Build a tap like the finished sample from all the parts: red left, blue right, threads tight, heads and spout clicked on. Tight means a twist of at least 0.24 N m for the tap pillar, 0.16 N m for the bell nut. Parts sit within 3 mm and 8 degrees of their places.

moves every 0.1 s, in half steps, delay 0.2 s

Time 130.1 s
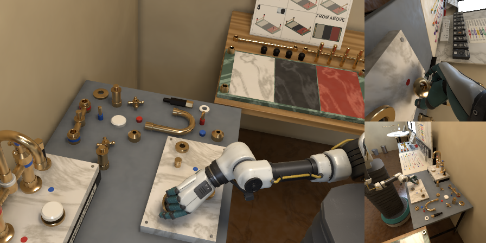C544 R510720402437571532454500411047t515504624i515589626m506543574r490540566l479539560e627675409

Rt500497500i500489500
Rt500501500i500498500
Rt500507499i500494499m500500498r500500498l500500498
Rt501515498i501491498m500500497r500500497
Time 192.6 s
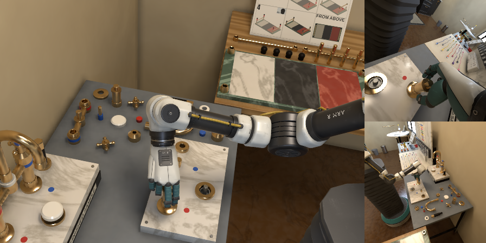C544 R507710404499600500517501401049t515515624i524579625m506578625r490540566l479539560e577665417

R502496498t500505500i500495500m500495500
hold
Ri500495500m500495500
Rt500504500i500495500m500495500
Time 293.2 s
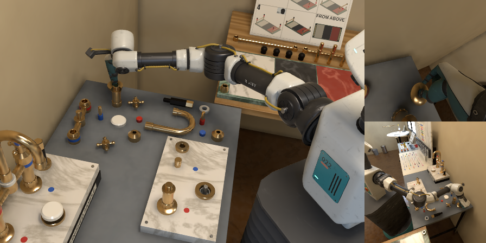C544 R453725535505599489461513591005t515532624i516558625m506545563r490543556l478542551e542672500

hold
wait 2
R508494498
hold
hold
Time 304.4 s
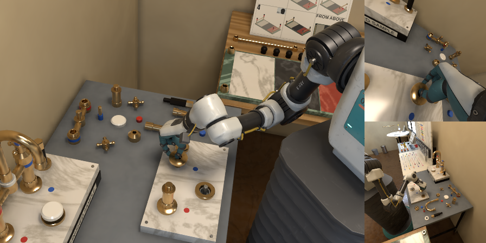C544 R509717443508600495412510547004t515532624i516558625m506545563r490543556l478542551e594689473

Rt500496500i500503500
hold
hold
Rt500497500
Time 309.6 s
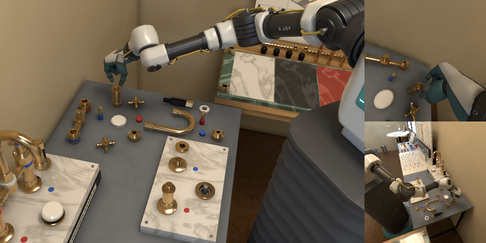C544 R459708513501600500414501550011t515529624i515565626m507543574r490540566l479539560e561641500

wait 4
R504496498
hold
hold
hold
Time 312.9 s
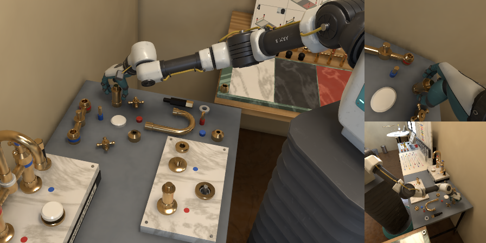C544 R459722514501600500414501550050t515515624i523580625m506579625r490540566l479539559e557652489

hold
Rt500505500i500495500m500495500
hold
Rt500505500
Rt500504500i500495500m500496500
Rt500504500m500496500
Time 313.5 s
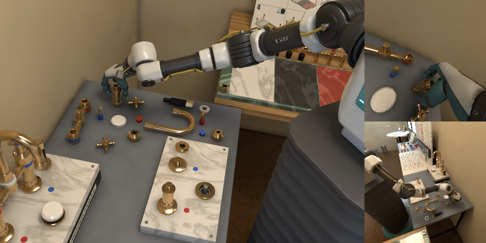C544 R459722514501600500414501550045t515517624i523577625m506577625r490540566l479539559e557652488

Ri500496500m500496500
Rt500504500i500496500m500496500
Rt500504500i500496500m500496500
Ri500496500m500496500
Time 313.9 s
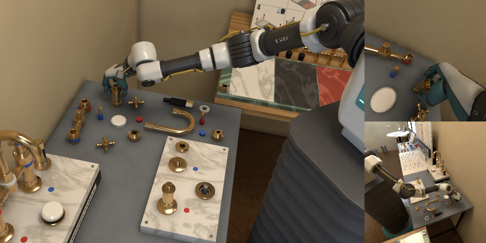C544 R459722514501600500414501550036t515521624i523572625m506572625r490540566l479539559e557652488

Rt500504500i500496500m500496500
Rt500504500i500496500m500496500
Rt500504500i500496500m500496500
Rt500499500i500498500m500501500
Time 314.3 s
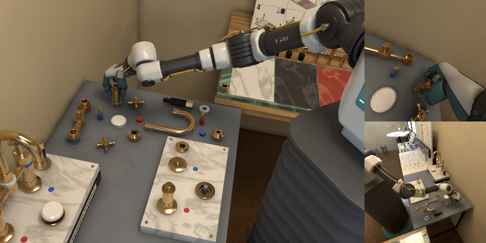C544 R459722514501600500414501550028t515525624i523567625m506567625r490540566l479539559e557652488

Rt500507498i500497499m500498499
Rt501515496i499494498m500494497r500500497l500500497
Rt501518495i499493498m500492497l501500497
Ri499493498r500500497
Ri499492498m500492498r500500497l501501498
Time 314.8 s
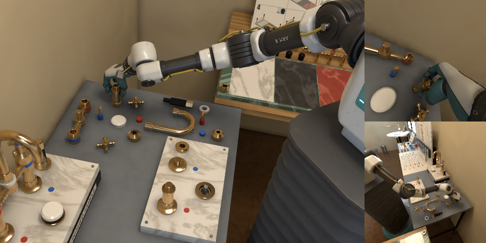C544 R459722514501600500414501550024t515527624i524565625m506566625r490540564l479539558e557652488

Rt502517496l501501498
Rm499492497r500500497l500500498
Rt502518495i499492497m499492497r500500497l500500498
Rm499491497l500500498
R502488498t501518494i499491497r500501497l500501498
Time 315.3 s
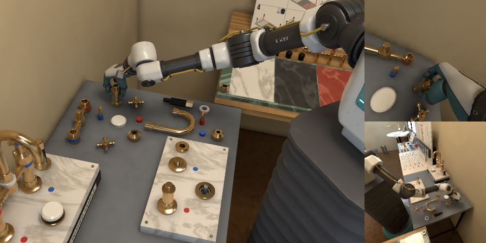C544 R459722514501600500414501550023t515527624i524565625m506565625r490540561l479540555e557652488

R502474498t501519494l500501498
R502450500
R504432496
R504422476500490502500m500491496r499502499l500501499
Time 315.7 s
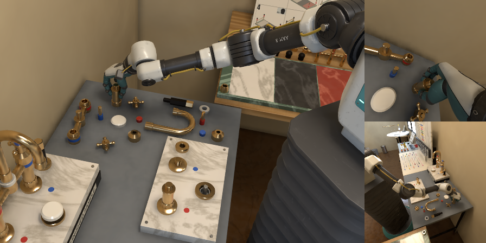C544 R459721514501600500414501550022t516528624i524565625m506565625r490540557l479541552e558651490

R504428450500476500500
R502448426500466500500
R498470414500462498500
R496484414498460498500
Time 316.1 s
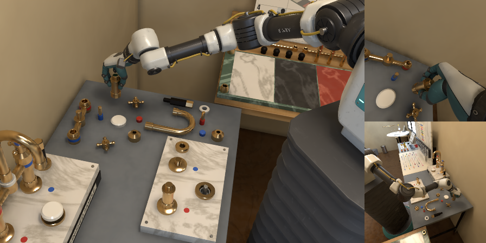C544 R459710511500600500412500547022t516528624i524565625m506565625r490541556l478541551e561641500

R494484420498458500500
R496486428500458500500
R500488434500458500500
R508492442500460500500
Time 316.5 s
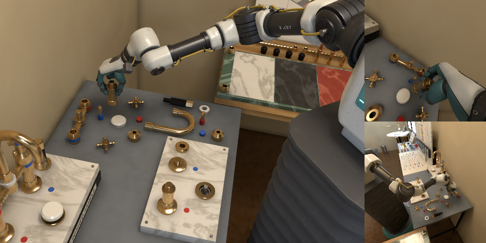C544 R458704494501600500402501519022t516528624i524564625m506565625r490542556l478542551e561639501

R514492450500460500500
R520492452500460500500
R522492452498460500500
R520492452498460500500
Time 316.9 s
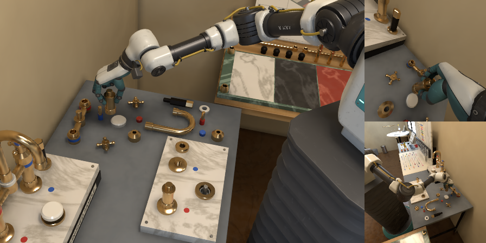C544 R459703482501600501400501490022t516528624i524564625m506565625r490542556l478542551e561639501

R520494454500458500500
R516494454500458500500
R514494452500460500500
R516494450498460500500
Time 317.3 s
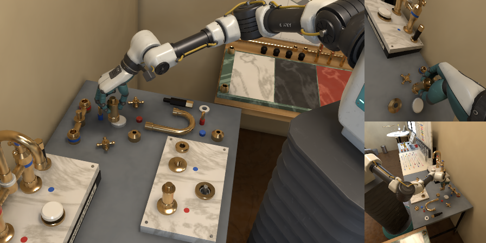C544 R463703473500600501407501463022t516528624i524564625m506565625r490542556l478542551e561636503

R520494448498460500500
R518494450500460500500
R518496452500458500500
R518498456500458500500
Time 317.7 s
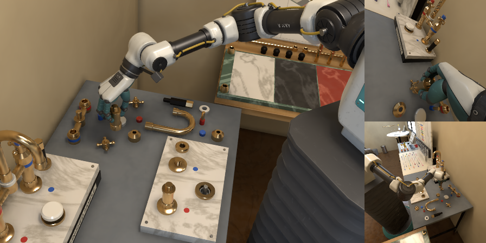C544 R466702464500600500421500439022t516528624i524564625m506565625r490542556l478542551e559637502

R522498462500460500500
R524496468500460500500
R528496472500460498500
R532496476500458498500
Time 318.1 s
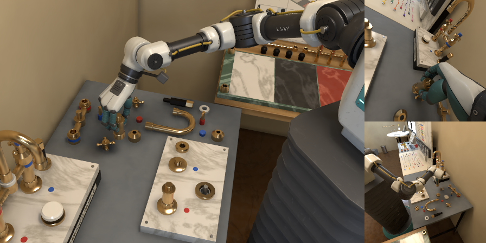C544 R469703455500600500441500419022t516528624i524564625m506565625r490542556l478542551e558641498

R532496478500460500500
R532496480500460500500
R532496480500460500500
R532496480500458500500
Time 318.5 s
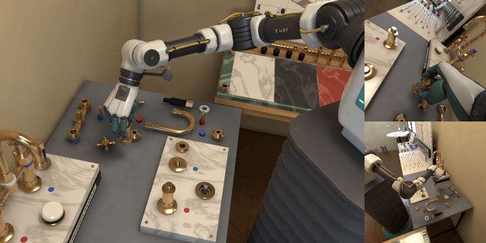C544 R475703451500600501466501406022t516528624i524564625m506565625r490542556l478542551e556643496

R532494480500460500500
R532494480500460498500
R532494480500460498500
R532496482500460498500
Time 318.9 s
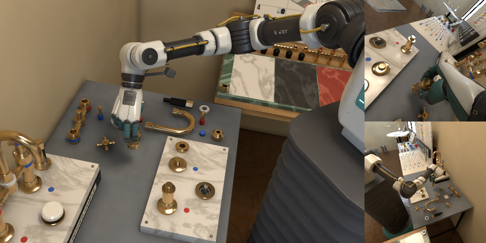C544 R481703447499600501494501400022t516528624i524564625m506565625r490542556l478542551e555645494

R532496482500460500500i498490497r500501500
R534498482500460500500
R540498482500458500500
R550498486500458500500
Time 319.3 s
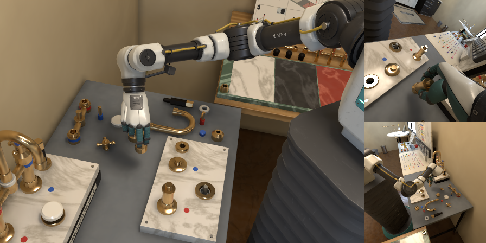C544 R487702444500600500521500402022t516528624i524564625m506565625r490542556l478542551e554648490

R560498490500460500500
R570500494500460498500
R574500496500460498500
R572500498500462500500
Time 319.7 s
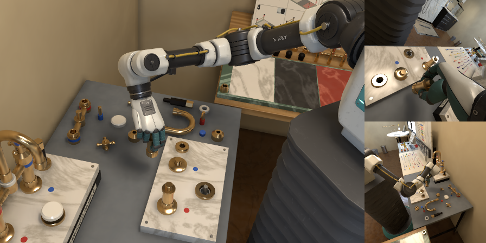C544 R494703441499600500545500411022t516528624i524564625m506565625r490543556l478542551e555650488

R566500500500468500500
R550500500500476498500
R532500498500484498500
hold
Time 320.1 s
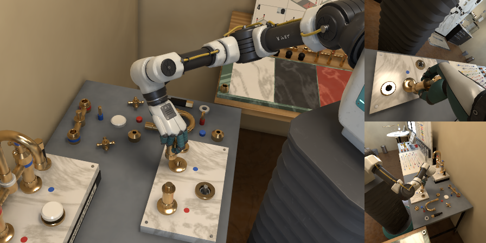C544 R510704441499600500569501427022t516528624i524564625m506565625r490543556l478542551e560650493

R506498498
hold
hold
hold
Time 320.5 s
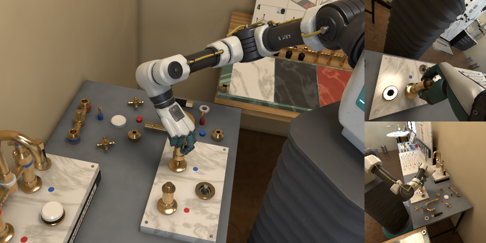C544 R514704441500600500574500433022t516528624i524564625m506565625r490543556l478542551e561650493

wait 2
R500498498
R500500496
R502506498498500502500
R502510498496500502500
R502508500
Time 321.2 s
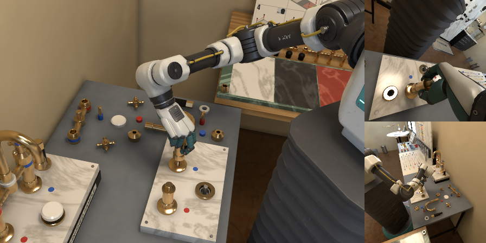C544 R514705441500600500574500432022t516528624i524564625m506565625r490543556l478542551e561650493

R502504498498500502500
hold
hold
R500496498
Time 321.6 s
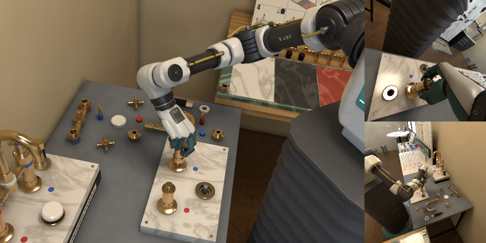C544 R514707441499600498574499432022t516528624i524564625m506565625r490543556l478542551e562650493

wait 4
R500498500
R500500500t500518494i498490497m501491496
R500502500
R500502500
R502502498
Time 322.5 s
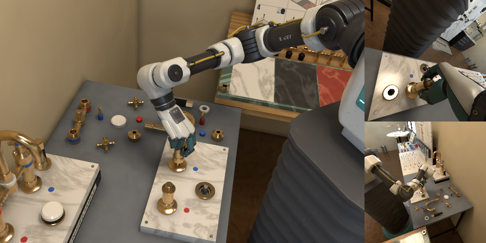C544 R514707441499600498574500432022t515528624i524564625m506565625r490543556l478542551e563650493

R502502498
R502502498
R500504500
hold
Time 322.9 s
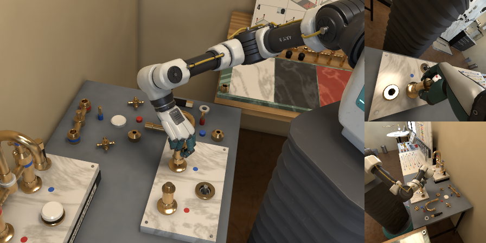C544 R514708441499600498574500432022t515527624i524564625m507565625r490543556l478542551e563651493

R500502498
hold
hold
hold
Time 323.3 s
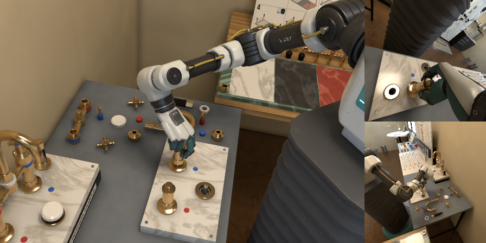C544 R514709441499600498574499432022t515527624i524564625m507565625r490543556l478542551e563652492

Rt502519495m499491497
hold
R500496500
hold
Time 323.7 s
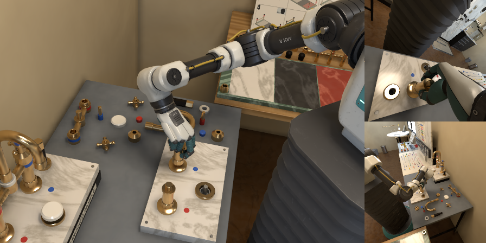C544 R514710441499600498574499432022t515527624i524564625m507565625r490543556l478542551e563652492

hold
hold
R502500498
R502502498
R502504498
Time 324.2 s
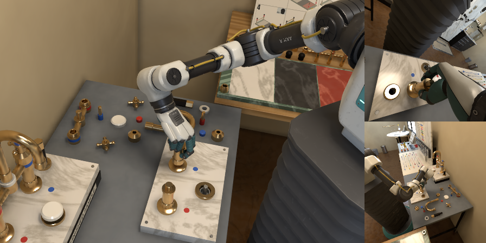C544 R514710442499600498574499432022t515528624i523564625m506565625r490543556l478542551e563652492

R500506500
R500508500
R500510500
hold
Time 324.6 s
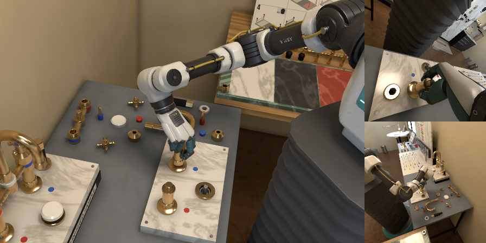C544 R514710441498600498574500433022t515528624i523564625m506566625r490543556l478542551e563653491

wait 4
R500506498
R500504498
R500504498500508500500
R502504498500518500500
R502504500500528500500
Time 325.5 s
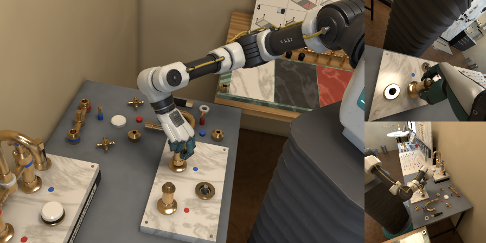C544 R514710441498600498574500433022t515528624i523564625m506565625r490543556l478542551e563653491

R502504500500536500500t503518494
R502504498500540500500
R502504498500542500500
R502504500500542500500
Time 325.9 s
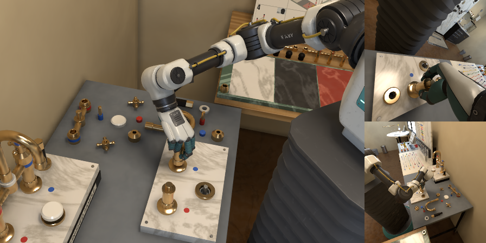C544 R514710441498600498562500421022t514528624i523564625m506566625r490543556l478542551e565648497

R502504500500542500500
R502504498500542500500
R502504498500542500500
R502504498500542500500
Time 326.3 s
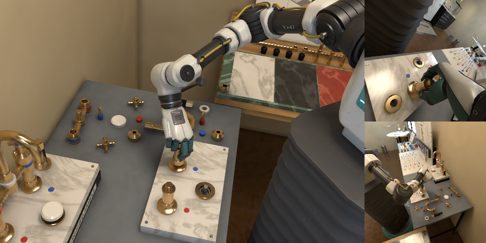C544 R514711441497600498537500407022t515528624i523564625m506565625r490543556l478542551e565637505

R502504498500542500500
R502504498500542500500
R500504498500542500500
R500502500500538500500
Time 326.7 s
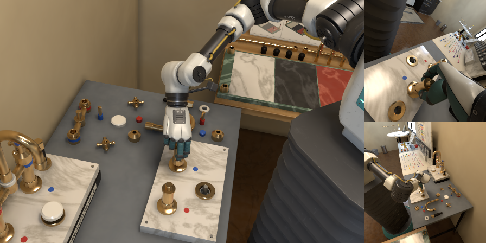C544 R514711441497600499514500401022t515527624i523564625m506565625r490543556l478542551e564624510

R500502500502534500500
R498504500502530500500e482468496
R500502500500528500500e496488500
R502502500498524500500e508500504
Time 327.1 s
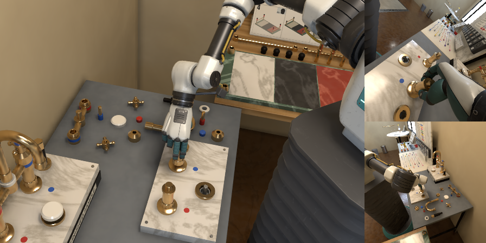C544 R514711441497600500485500401022t516528624i523564625m506565625r490543556l478542551e557610510

R504502500498522500500e522514508
R502502498500528500500e548542516
R502502498500536500500e572564518
R502502500500540500500e580574514
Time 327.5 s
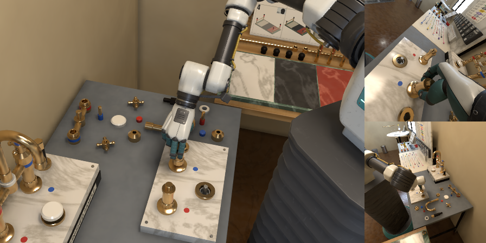C544 R514711441497600500468499405022t516527624i523564625m506565625r490543556l478542551e559610511

R502502500500542500500e576570506
R502502500500542498500e572568498
R502502500500542498500e570570492
R502502500500542500500e570572484
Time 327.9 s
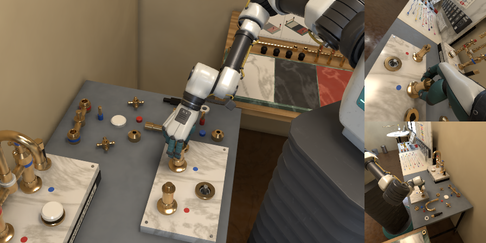C544 R514711441497600501446499416022t515527624i523564625m506565625r490543556l478542551e572622513

R502502500502542500500e568574476
R502502498502542500500e566576468
R502502498500542500500e564578460
R502504498500542500500e562576452
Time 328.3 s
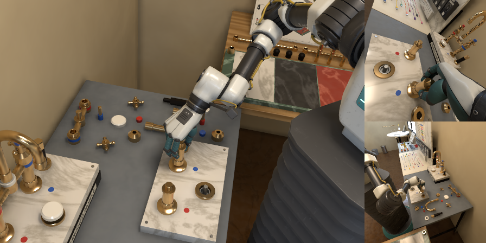C544 R514711440498600501425499434022t515527624i523564625m506565625r490543556l478542551e585636511

R500504498500544500500
R500504498502544498500
R502504498502542498500
R502504498500542498500
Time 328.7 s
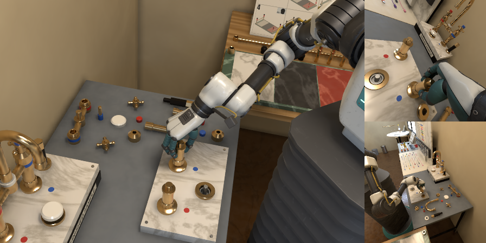C544 R514711440498600502409499458022t515527624i523564625m506565625r490543556l478542551e597651502

R502502498500542500500
R500502498500542500500
R500502496502542498500
R500502496502542498500
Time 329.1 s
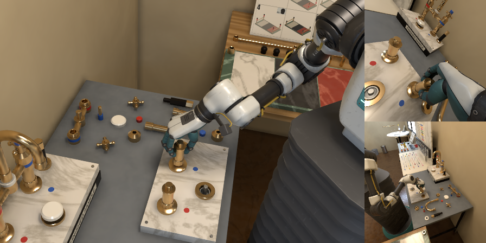C544 R514711440499600502401499485022t515528624i523564625m506565625r490543556l478542551e605663488

R500502496500542498500
R500502498500542500500
R500502498500542500500
R500502498502542500500
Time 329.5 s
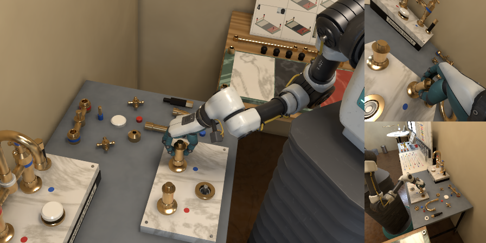C544 R514711440499600503400499509022t515527624i523564625m506565625r490543556l478542551e609672473

R500502498502542498500
R500502498500542498500
R500502498500542498500
R500502498500542500500
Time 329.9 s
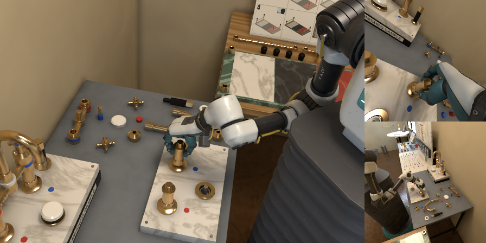C544 R514711440500600503408499540022t516527624i523564625m506565625r490543556l478542551e609677460

R500502498500542500500
R500502498500542500500
R500502498500542498500
R500502498502542498500
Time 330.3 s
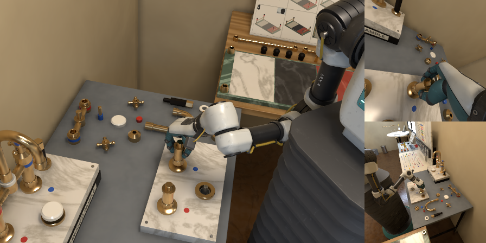C544 R514711440501600502423499564022t516527624i523564625m506565625r490543556l478542551e606680451

R500502498502542498500
R500502498500542500500
R500502498500542500500
R500502498500538498500
